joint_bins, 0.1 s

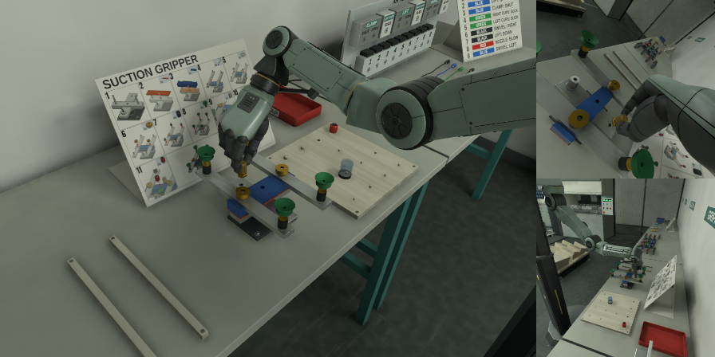R joints 75 46 48 39 -101 -106, 360 -572 106, 9 -7 -99, 82 56 4, 6, tips 20 38 148, 21 73 150, 8 54 75, -13 51 67. Torso joints 749. Base. Camera 611 143 669, -32 -71 -62, -93 36 6

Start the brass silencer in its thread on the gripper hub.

128 129 124 128 130 126 0 128 128 128 128 128 128 128 128 128 128 128 128 128 128 128 128
